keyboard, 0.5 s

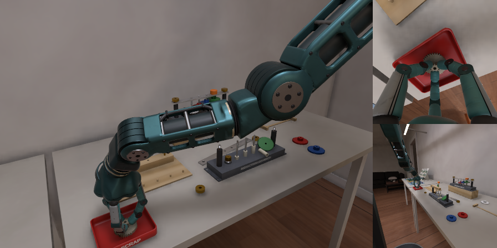R -156 432 433, 0 100 0, 85 0 -52, 11, tips 0 -14 152, 12 7 152, -12 7 152. Base. Camera 1257, -1 40 92, 100 3 0

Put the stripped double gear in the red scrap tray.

> z7 thumb 0 -12 3 index 12 9 5 middle -13 9 5
